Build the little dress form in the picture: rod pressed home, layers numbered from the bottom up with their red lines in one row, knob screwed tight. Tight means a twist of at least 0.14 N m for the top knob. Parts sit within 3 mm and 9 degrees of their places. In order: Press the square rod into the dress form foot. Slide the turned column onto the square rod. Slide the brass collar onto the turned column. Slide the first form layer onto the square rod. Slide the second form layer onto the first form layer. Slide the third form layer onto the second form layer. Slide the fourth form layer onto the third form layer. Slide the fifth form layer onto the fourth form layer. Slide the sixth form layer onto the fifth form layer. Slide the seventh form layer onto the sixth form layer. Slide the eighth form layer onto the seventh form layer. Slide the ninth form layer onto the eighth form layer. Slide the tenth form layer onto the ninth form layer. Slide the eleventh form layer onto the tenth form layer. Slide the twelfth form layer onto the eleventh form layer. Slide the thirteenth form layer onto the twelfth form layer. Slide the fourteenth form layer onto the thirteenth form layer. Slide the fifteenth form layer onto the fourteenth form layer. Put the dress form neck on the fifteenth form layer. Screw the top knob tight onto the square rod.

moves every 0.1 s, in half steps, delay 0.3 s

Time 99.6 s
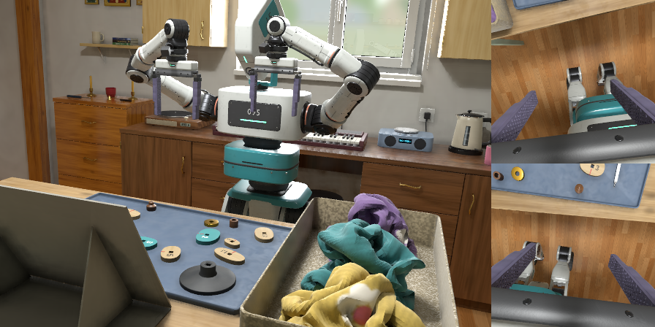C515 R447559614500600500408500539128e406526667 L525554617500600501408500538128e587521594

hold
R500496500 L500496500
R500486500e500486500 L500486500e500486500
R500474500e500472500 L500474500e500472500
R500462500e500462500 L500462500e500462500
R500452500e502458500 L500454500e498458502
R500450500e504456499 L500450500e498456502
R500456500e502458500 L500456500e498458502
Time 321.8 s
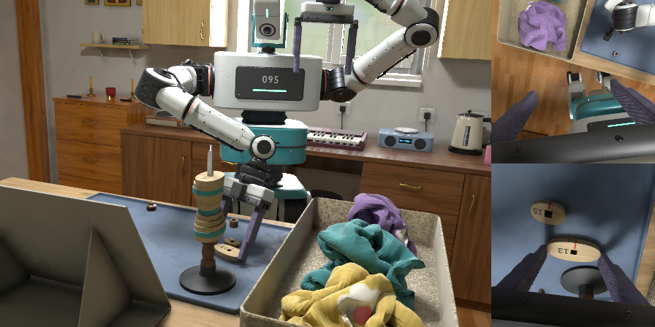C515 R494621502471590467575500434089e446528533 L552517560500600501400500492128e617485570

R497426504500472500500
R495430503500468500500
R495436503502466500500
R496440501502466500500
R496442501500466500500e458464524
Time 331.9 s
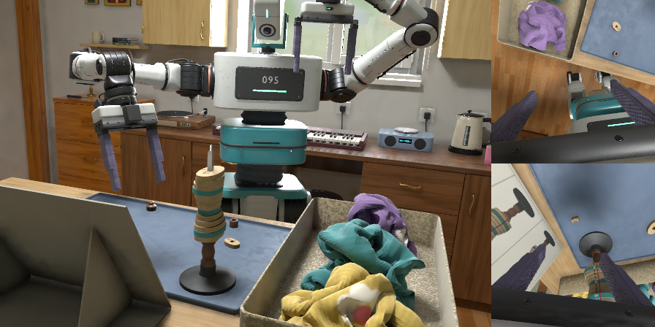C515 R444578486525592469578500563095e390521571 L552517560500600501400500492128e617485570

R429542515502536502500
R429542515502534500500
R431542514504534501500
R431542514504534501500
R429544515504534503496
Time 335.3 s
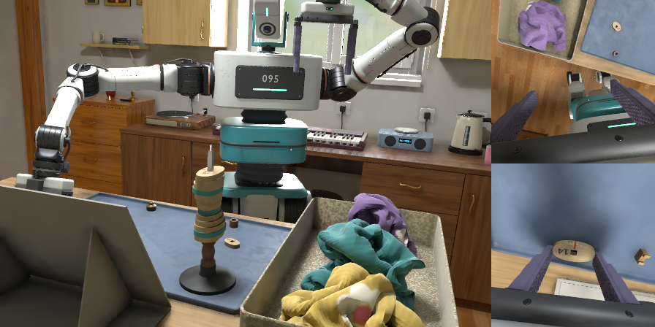C515 R381624499492595470597500474071e383531589 L552517560500600501400500492128e618484570

R531430493502486500500
R546430489500480500500
R561434485500472500500
R572438483500468500500
R578442482500466500500
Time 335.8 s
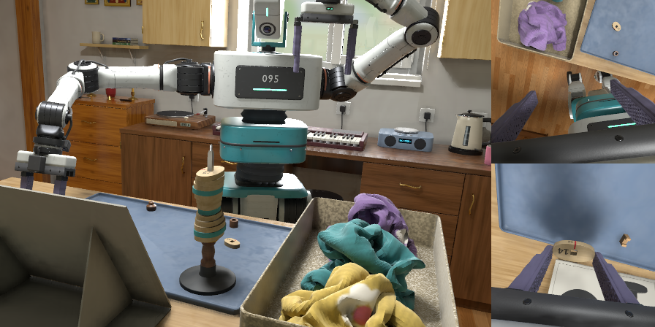C515 R384608498494595470598500480071e382529592 L552517560500600501400500492128e618484570

R580442482502464498500
R580442482502464498500e511482465
R578442482500466500500 Le498504502
R578440480500466500500e516478462
R578442482500464500500
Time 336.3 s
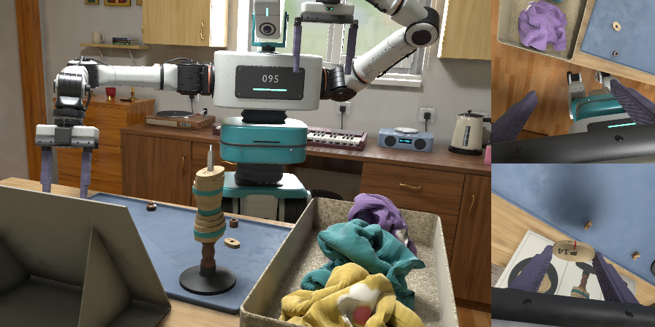C515 R404591494503595469600500510071e383527587 L552517560500600501400500492128e618484570

R576442480500464498500
R576448481500466498500
R578442480500466500500e532472452
R580440482500464500500
R580440482500464500500
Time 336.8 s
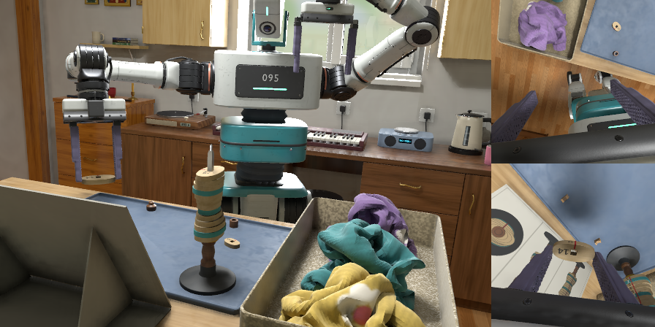C515 R425575489513595472591500542071e388521576 L552517560500600501400500492128e618484570

R582442482500466500500
R580446482498468500500
R578448482498468500500
R577452484500470498500
R577458484500472500500
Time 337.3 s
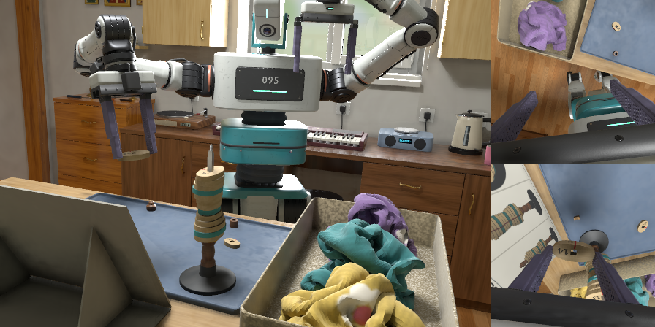C515 R447558484521595478571500570071e398513562 L552517560500600501400500492128e617485570

R576466481498474500500e561472461
R576474481498478500500
R573484483500482500500
R569496485500486500500
R557508487498490500500
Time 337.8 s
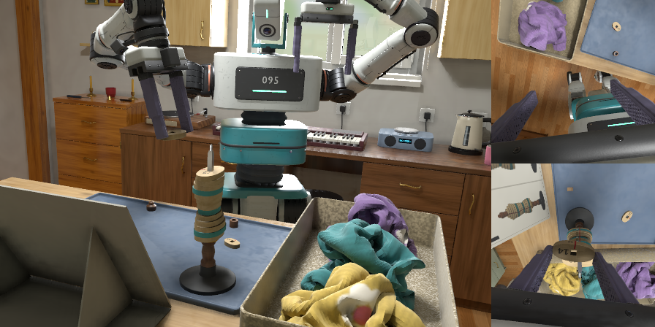C515 R469546479527595485549500587071e414506550 L552517560500600501400500492128e617485570

R544512489498494500500
R526512492
R511512496500498498500
R502508498
R500504500500500500500
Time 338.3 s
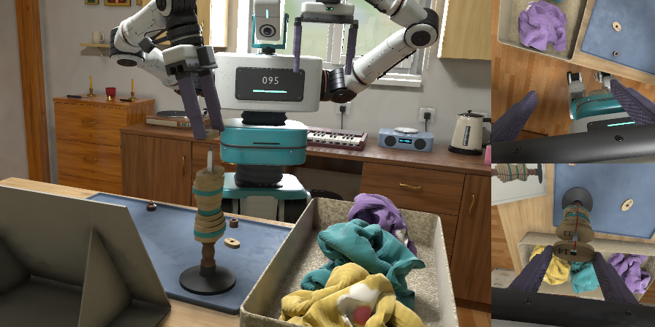C515 R486545475528595488538500593071e428505543 L552517560500600501400500492128e617485570

R500500500
hold
R498500500
R498504500
R500506502
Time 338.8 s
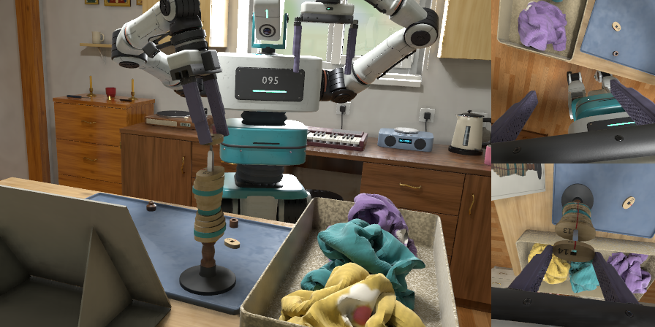C515 R487547475529595488537500593071e428506542 L552517560500600501400500492128e617485570

R500508502
R500508500
R500510500
R500508500
R500508500
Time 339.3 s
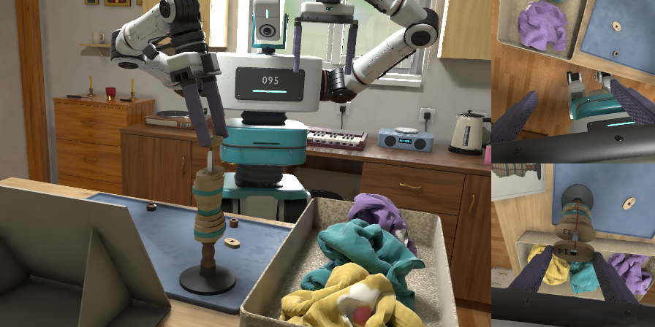C515 R487549475529595488537500593071e428506542 L552517560500600501400500492128e617485570

R500508500
R500510500
R500508500
R500508500
R500510500
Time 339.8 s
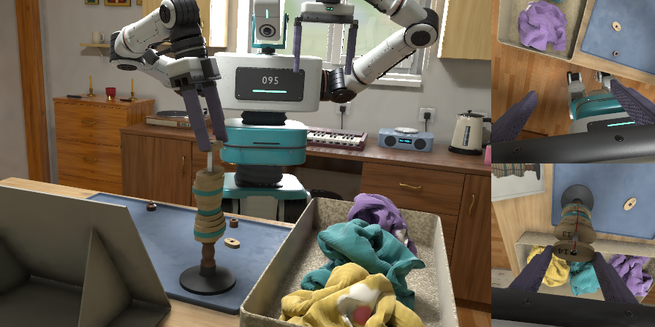C515 R487551475529595488537500593071e427507542 L552517560500600501400500492128e617485570

R500510500
R500508500
R500508500
R500508500
R500506500
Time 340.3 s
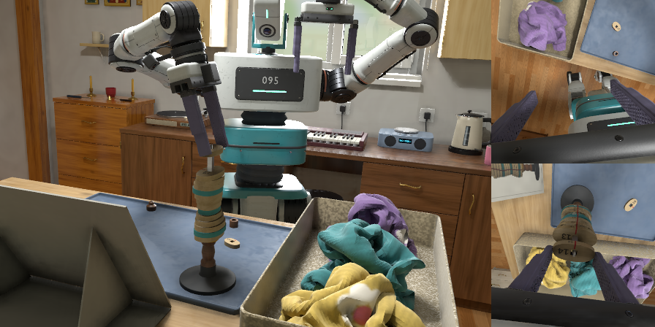C515 R487553475529595488537500593071e426508542 L552517560500600501400500492128e617485570

hold
hold
hold
R500504500
R500510500
R500516500
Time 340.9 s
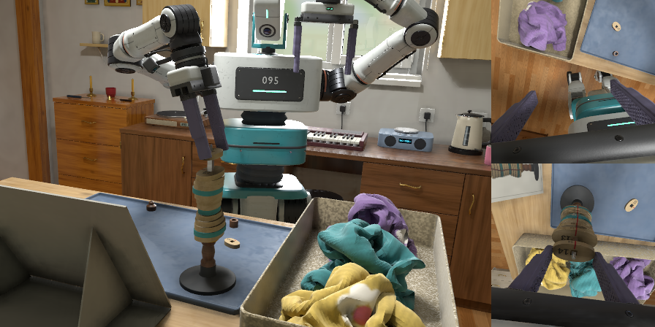C515 R487555475529595488537500593071e426509542 L552517560500600501400500492128e617485570

R500522500
R500524500
R500524500
R500518500
R500512500
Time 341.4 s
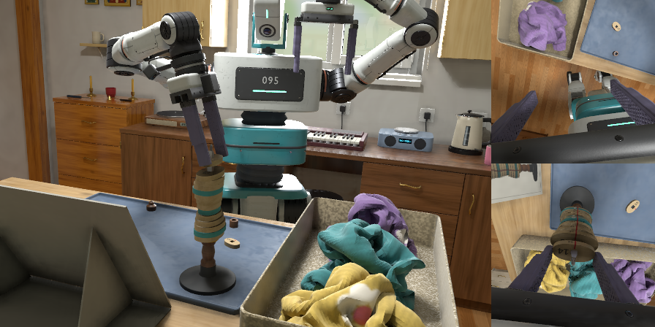C515 R487559475529595488537500593071e425511542 L552517560500600501400500492128e617485570

hold
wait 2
R498500500500500500514
hold
R500500500
hold
